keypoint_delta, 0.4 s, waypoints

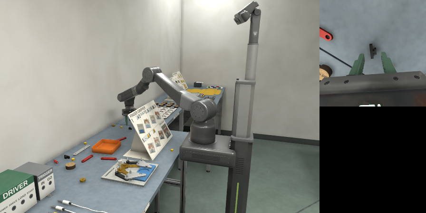R -236 597 1836, 0 100 -1, -91 0 -42, 39. Base. Camera 644, 0 24 97, 100 0 0

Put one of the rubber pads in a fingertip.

R500526497499499500499499500 B500500500
